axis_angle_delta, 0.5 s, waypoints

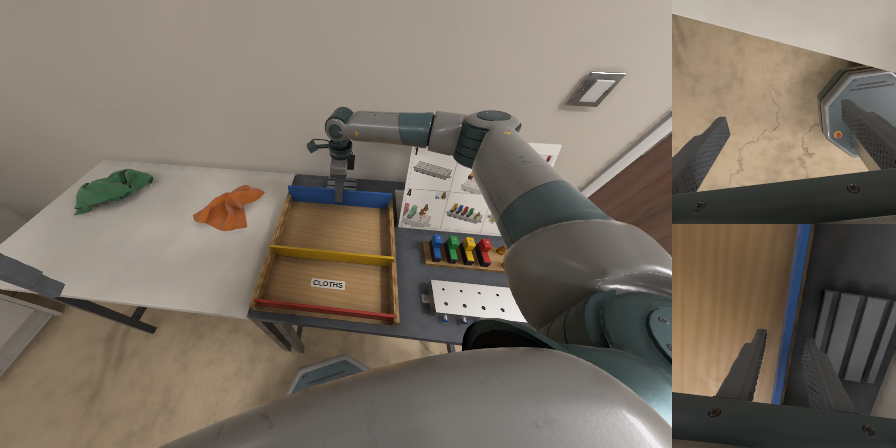R 681 -191 56, 0 0 -100, 93 -38 0, 40. L 396 467 263, 0 0 -100, 0 -100 0, 128. Base. Head -16 52. Camera 127 -19 627, 59 -17 -79, -27 -96 0

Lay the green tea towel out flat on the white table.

right position: -0.6 -0.3 6.9; rotation: -0.04 0.01 1.00 2.5
left position: 0.0 0.0 0.0; rotation: 0.84 -0.55 0.03 0.1
base: 0.0 0.0 0.0
head: 0.1 0.0
